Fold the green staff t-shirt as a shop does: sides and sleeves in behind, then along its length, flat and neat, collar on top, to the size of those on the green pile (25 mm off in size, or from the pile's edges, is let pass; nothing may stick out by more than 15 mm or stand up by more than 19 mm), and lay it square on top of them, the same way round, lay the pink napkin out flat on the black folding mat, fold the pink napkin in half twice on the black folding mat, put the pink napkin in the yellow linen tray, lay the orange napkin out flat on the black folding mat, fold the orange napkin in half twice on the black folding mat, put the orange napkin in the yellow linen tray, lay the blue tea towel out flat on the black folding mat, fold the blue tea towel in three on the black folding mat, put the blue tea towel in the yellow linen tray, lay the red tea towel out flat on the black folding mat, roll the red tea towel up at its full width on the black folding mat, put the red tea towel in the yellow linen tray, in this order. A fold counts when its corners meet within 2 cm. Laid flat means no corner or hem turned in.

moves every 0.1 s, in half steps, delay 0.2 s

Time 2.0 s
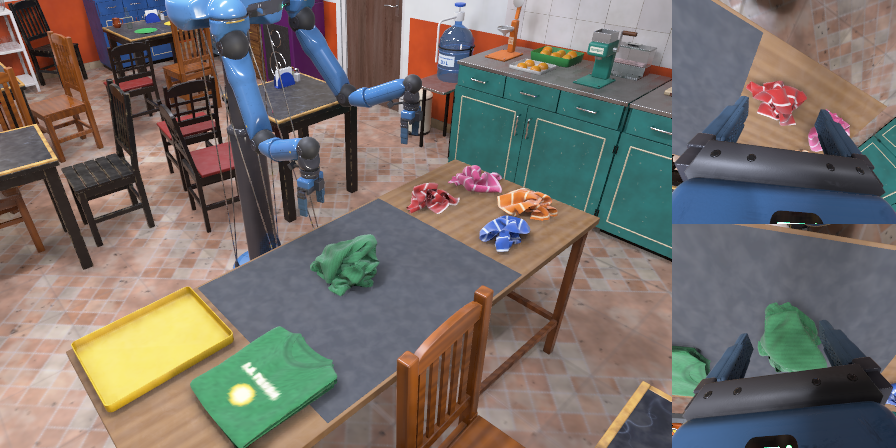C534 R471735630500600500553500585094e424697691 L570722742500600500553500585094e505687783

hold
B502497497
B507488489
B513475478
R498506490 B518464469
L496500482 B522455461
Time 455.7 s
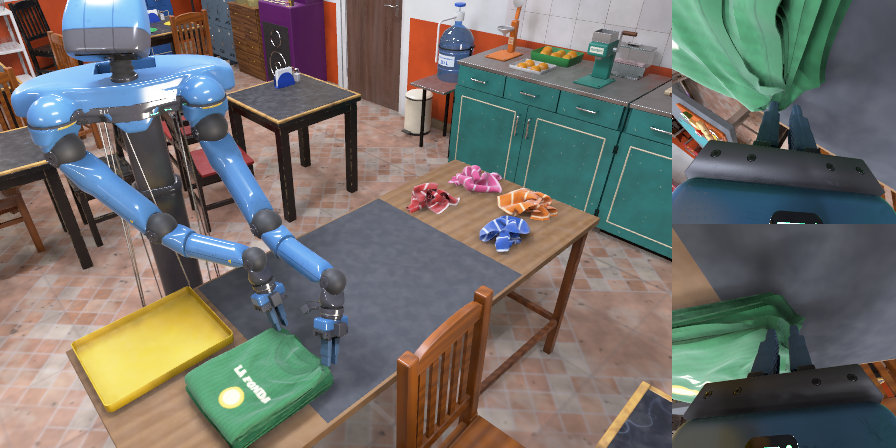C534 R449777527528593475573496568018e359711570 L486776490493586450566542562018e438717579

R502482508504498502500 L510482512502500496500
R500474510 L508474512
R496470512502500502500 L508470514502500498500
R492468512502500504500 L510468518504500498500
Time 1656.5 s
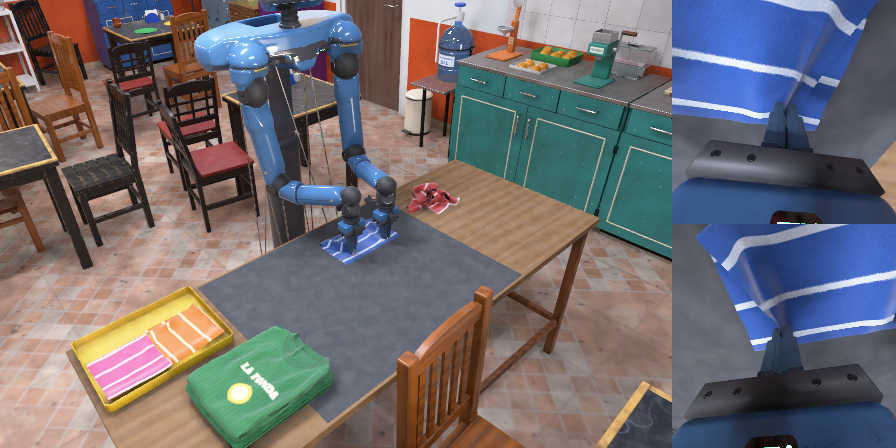C534 R505785634500600500578500563003e436735674 L539790661501600501578499562007e510734735

L494498496500500502500
L496498496
hold
L498498498
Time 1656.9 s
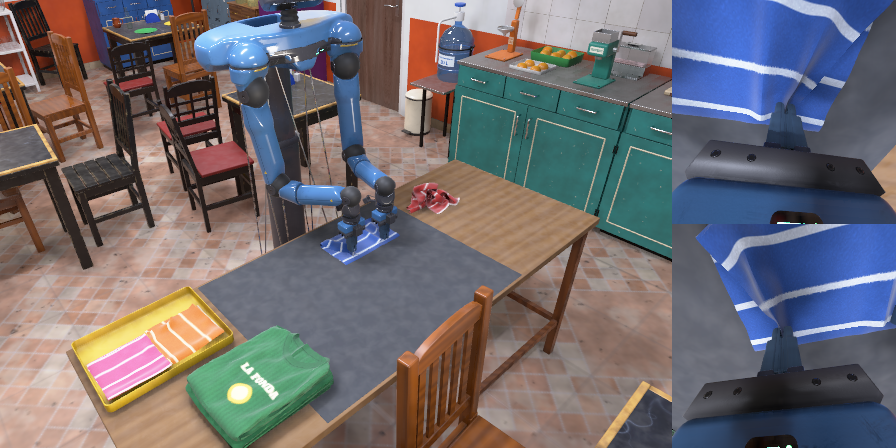C534 R505785634500600500578500563003e436735674 L538790660500600500578500562003e510734735

L498494500
L500490500
L500486502
L498482502
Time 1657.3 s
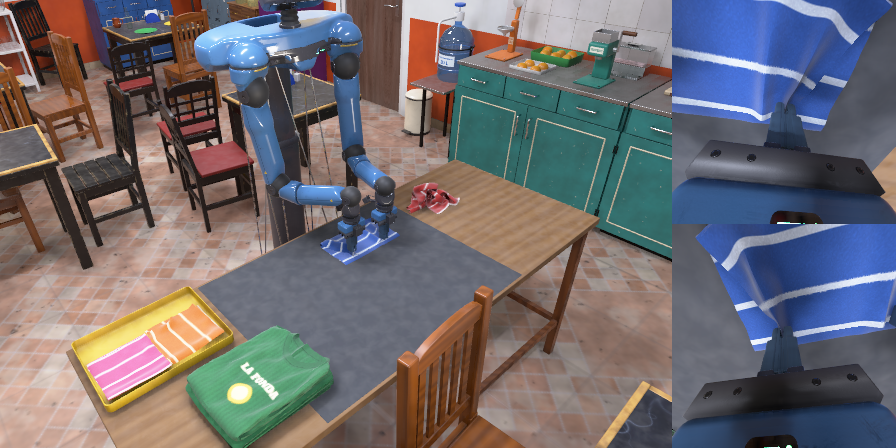C534 R505785634500600500578500563003e436735674 L537789659500600500578500562003e510734734

L498484502
L500488500
L500494500
hold
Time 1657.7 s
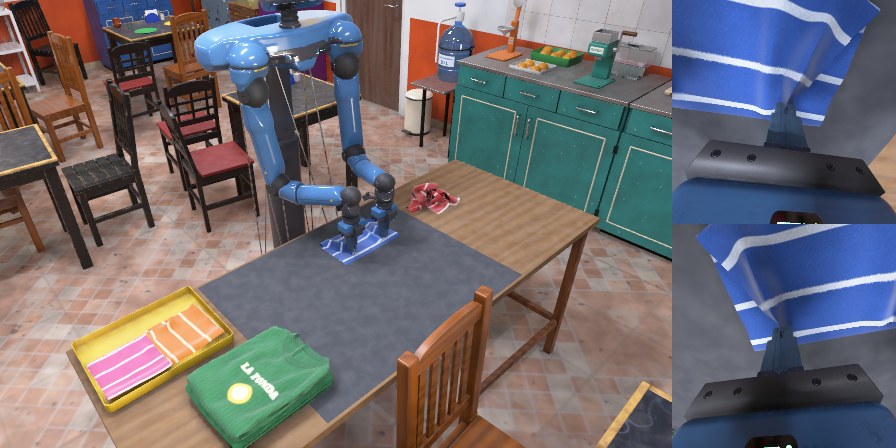C534 R505785634500600500578500563003e436734674 L537786660500600500578500562003e510734735

hold
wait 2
R500500498 L502498500500500498500
R500498494500500502500 L504498500502500498500
R498498492 L508498500502500498500
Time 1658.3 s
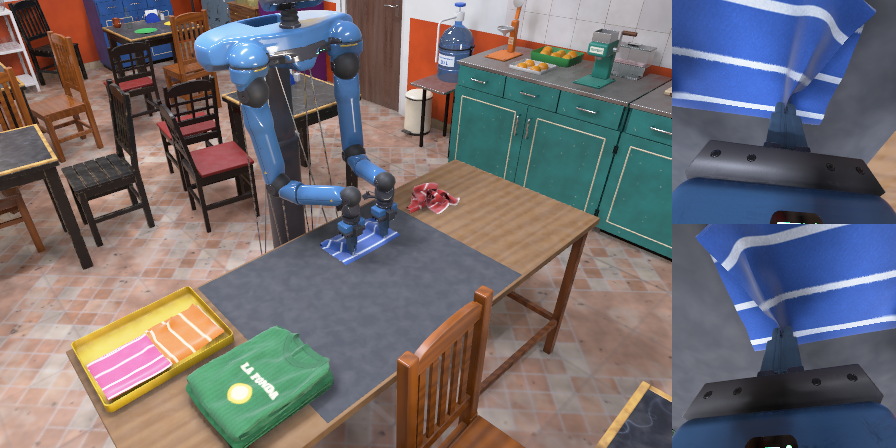C534 R505785634500600500578500563003e436735674 L537785660500600500578500562003e510734734

R498498490498500502500 L512498500502500498500
R498498486 L512498500502500498500
R498496486498500502500 L512496502502500498500
R498496486498500502500 L512496502502500496500
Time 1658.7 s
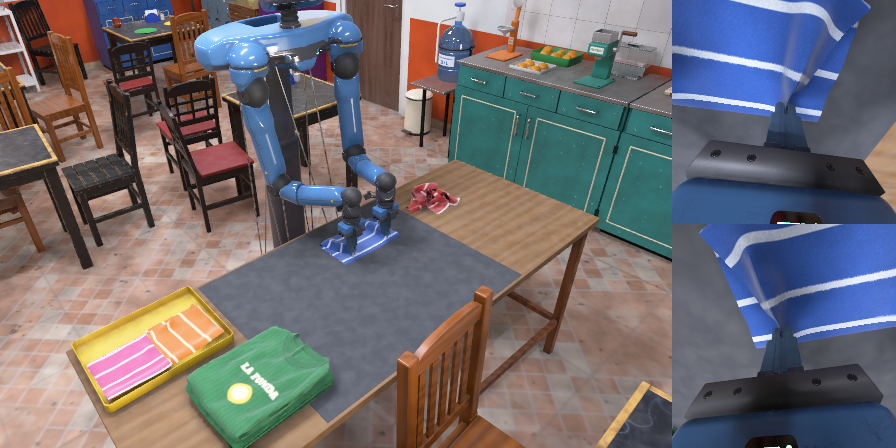C534 R505785632499600499578501563003e437734673 L539785659501600502578498562003e511734733

R498498488498500502500 L512498502
R500498492498500502500 L508500502502500498500
R500498494498500502500 L506498500502500498500
hold
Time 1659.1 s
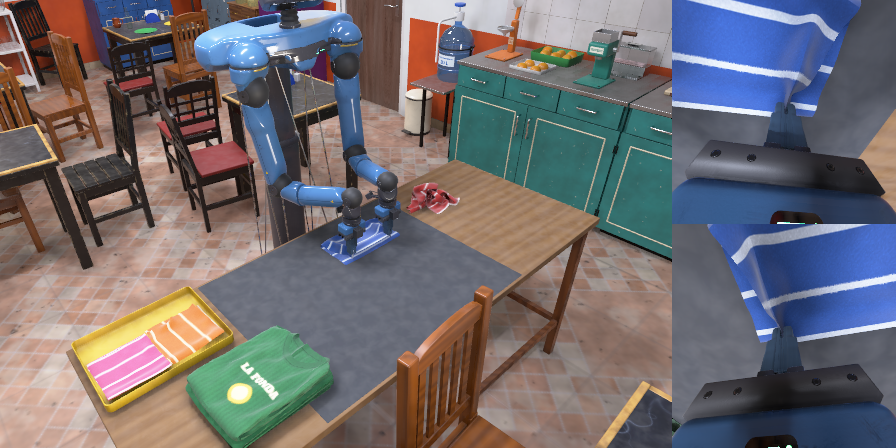C534 R505784629498600498578503563003e438734672 L542784660503600502578496562003e511734733

R496500498498500502500 L502500502
hold
hold
R498502498 L504502502
R498506496 L504506500
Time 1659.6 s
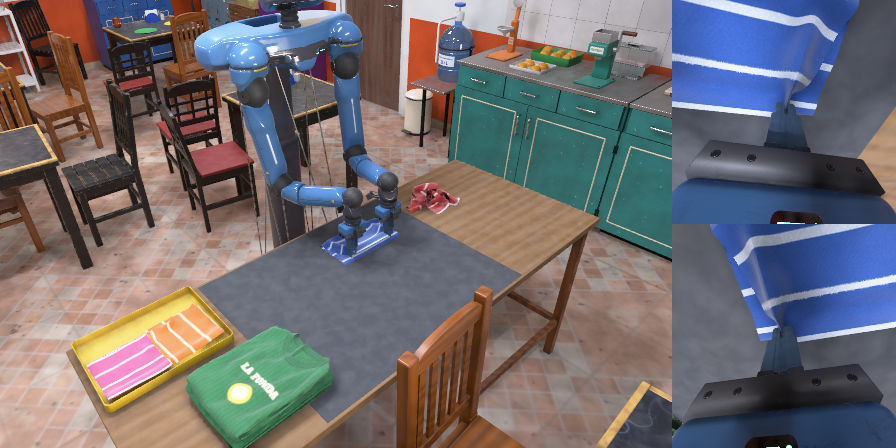C534 R505784629497600497578504563003e439734672 L542784659504600503578495562003e512733732

R498508496 L506508500
R498508496 L506508498
R500508498 L504508498
R500510500 L500508498
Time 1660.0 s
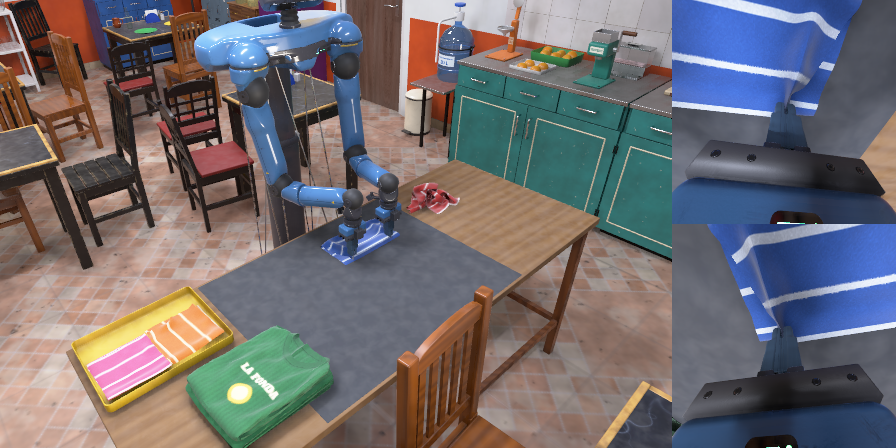C534 R505785629497600497578504563003e439734672 L542785659503600503578496562003e512733732

R504510502 L498508498
R506508502 L498508496
R506506502 L496508494
R504506504 L496508496
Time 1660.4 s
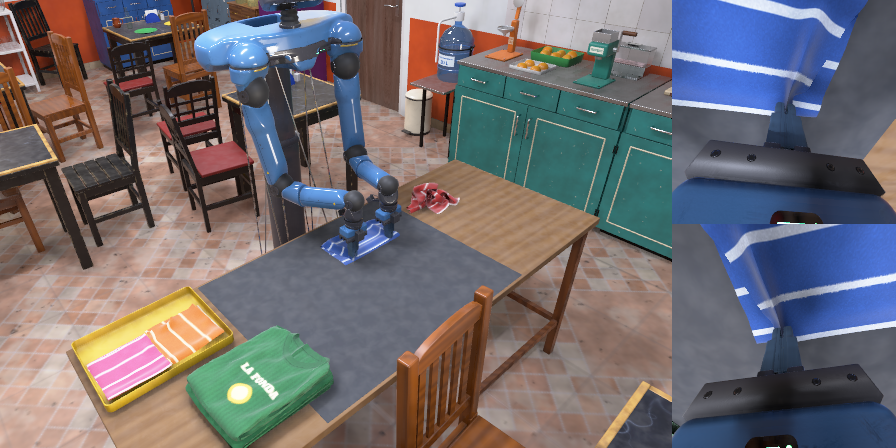C534 R506787629497600497578505563003e439734672 L542787658504600503578495562003e512733731

R504504504 L496506498
R502504504
R498502500502500498500 L500500502498500502500
R494500494 L506500504
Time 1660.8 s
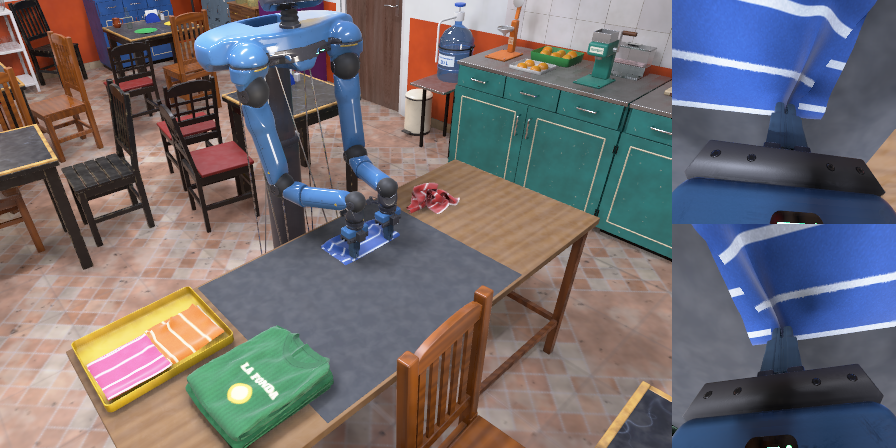C534 R507789629497600497578505563003e440734672 L542789657504600503578495562003e512733730

R492500492502500496500 L508500506498500504500
R492500494504500496500 L508500506496500504500
R494500496 L504502504
R496502498
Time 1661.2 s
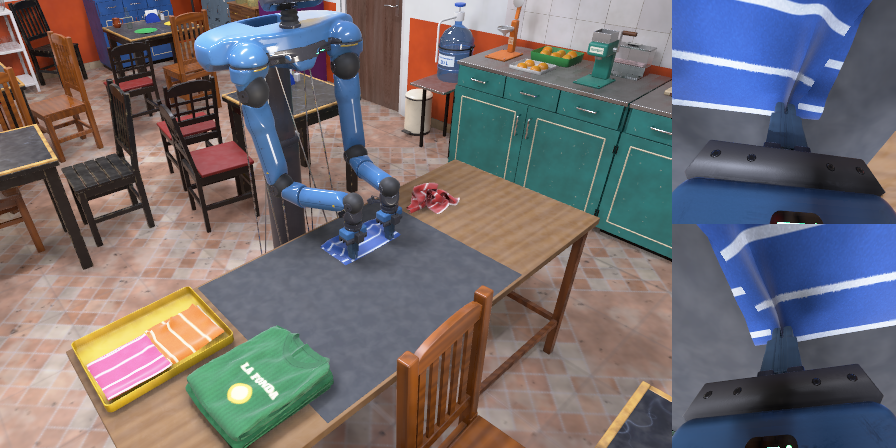C534 R506789628499600499578502563003e439734671 L543789658501600502578498562003e512733731

R496504498 L504502504
R496504498498500500515 L504504502502500500515
R496502498498500500506 L504504502502500500506
hold
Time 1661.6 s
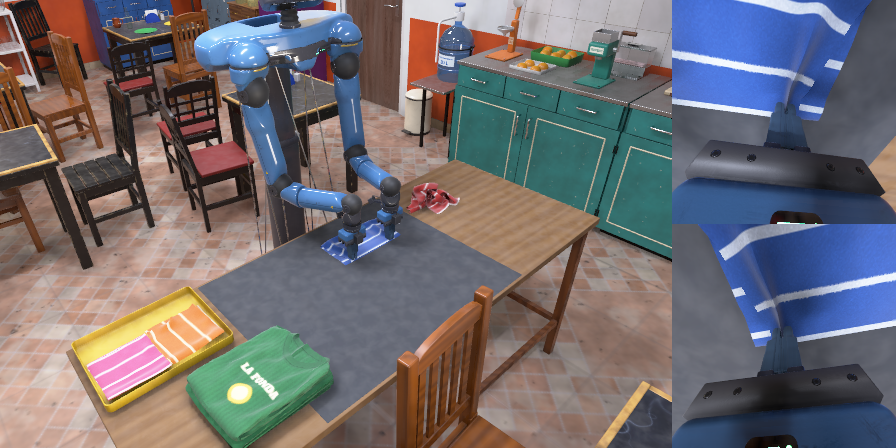C534 R506790628500600500578500563003e439734671 L543790658501600500578499562003e512733732

hold
R500500500500500502500
hold
R500500500500500500506 L500498500500500498506
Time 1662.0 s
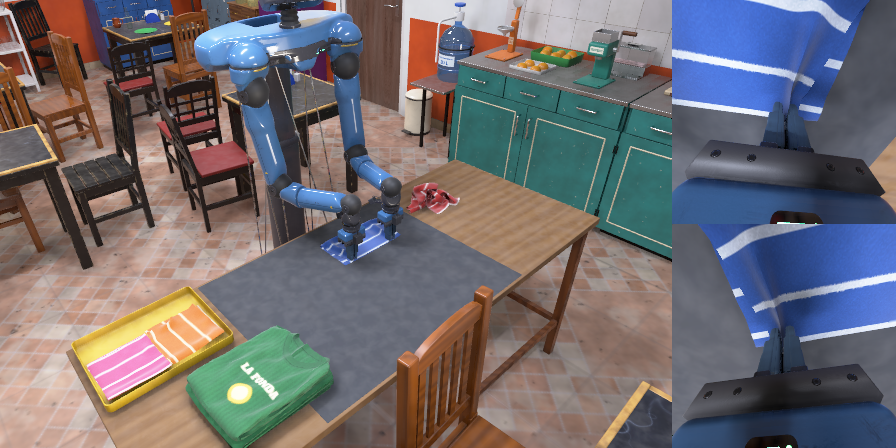C534 R505790628500600499578500563008e438734672 L543790659500600501578499562008e512733732

R498500498 L502498502
R494498496500500500513 L504500504500500500513
R494498496 L506500506
R494500496500500502518 L506500508500500500514
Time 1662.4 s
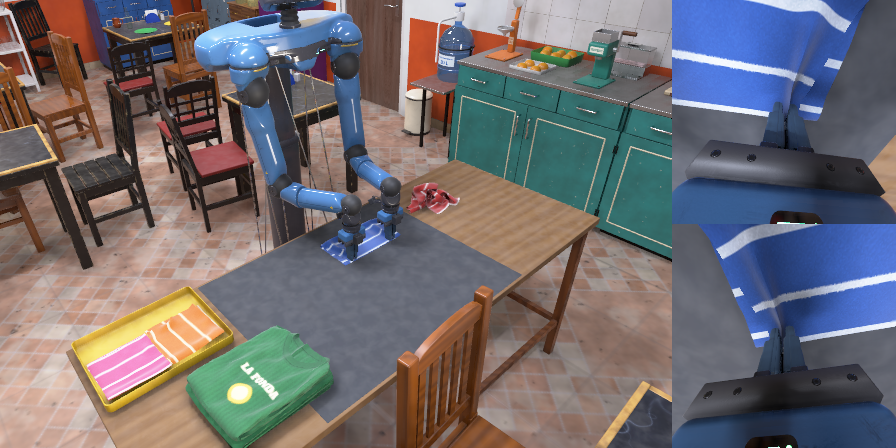C534 R505790628500600500578500563008e438734672 L543790659501600501578499562008e512733732

R496500496 L506498506
R496500496498500500506 L504498504500500500506
R494500496 L504500504
R494498494500500500506 L504500504502500500506
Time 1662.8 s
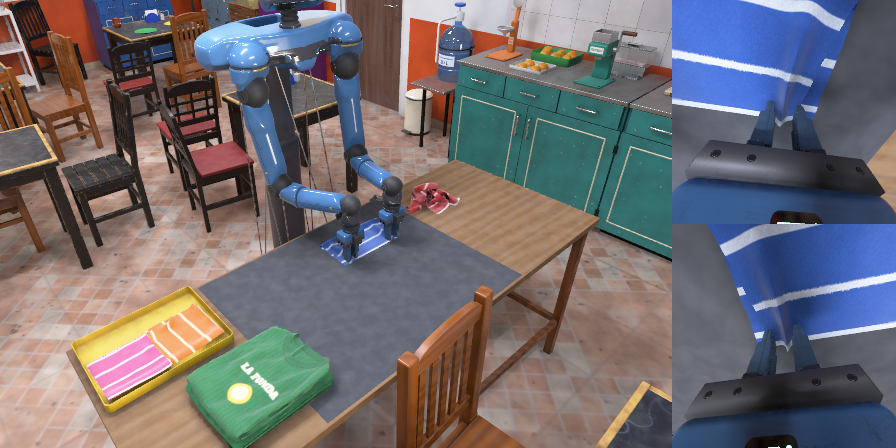C534 R504790627499600500578501563031e438734671 L545790660501600500578499562032e512733733

R494498494 L506500506
R496500496 L506500504
R496500496 L504500504
R496500496 L502500504
